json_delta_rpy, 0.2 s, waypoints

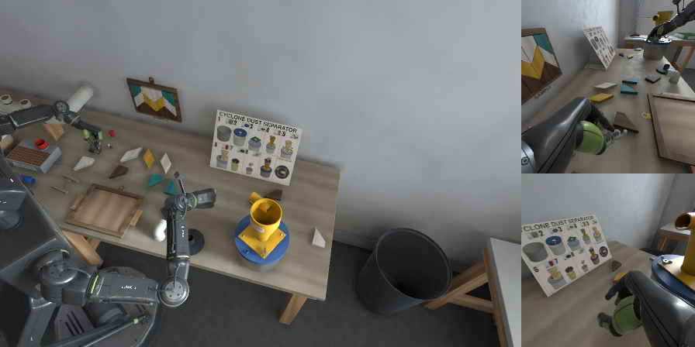R 599 -160 184, 32 49 -81, 85 -53 2, 14, tips 15 27 124, 15 68 126, 6 43 74, -10 40 67, -21 39 59. L 399 419 127, -26 -51 -82, -88 47 -1, 0, tips 15 -40 124, 17 -53 125, 7 -45 62, -10 -43 56, -22 -42 51. Base. Camera 190 -790 1314, 46 39 -80, 71 -70 7

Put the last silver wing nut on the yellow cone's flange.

{"right": {"position": {"x": 10.4, "y": 50.1, "z": -12.7}, "rotation": {"roll": 0.2, "pitch": 0.3, "yaw": 4.2}, "grip": 0.14, "thumb": {"thumb_x": 0.1, "thumb_y": -0.6, "thumb_z": 0.3}, "index": {"index_x": -0.2, "index_y": -0.2, "index_z": 0.0}, "middle": {"middle_x": 0.1, "middle_y": 0.4, "middle_z": -0.4}, "ring": {"ring_x": -0.1, "ring_y": 0.0, "ring_z": 0.2}, "little": {"little_x": 0.3, "little_y": 0.0, "little_z": 0.0}}, "left": {"position": {"x": 0.0, "y": -0.1, "z": 0.1}, "grip": 0.01, "thumb": {"thumb_x": 6.9, "thumb_y": -20.0, "thumb_z": -8.0}, "index": {"index_x": 3.0, "index_y": 20.1, "index_z": -9.4}, "middle": {"middle_x": 0.0, "middle_y": 0.9, "middle_z": 0.5}, "ring": {"ring_x": -0.1, "ring_y": -0.3, "ring_z": -0.2}, "little": {"little_x": 0.4, "little_y": 0.0, "little_z": 0.0}}, "base": {"forward": 0.1, "left": 0.0, "turn_left": 0.0}}
